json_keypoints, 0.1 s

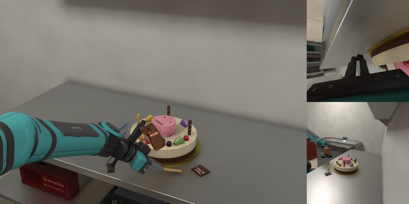R 525 -106 840, 53 -56 -64, 73 68 0, 11. Camera -293 -430 1489, 83 35 -43, 39 -92 1
{"arm": {"points": [461.5, -38.6, 916.4, 513.2, -116.7, 839.7, 536.0, -95.3, 839.7]}}

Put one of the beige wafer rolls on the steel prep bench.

{"arm": {"points": [458.1, -34.0, 896.8, 510.9, -110.4, 819.6, 530.8, -91.6, 819.5]}}
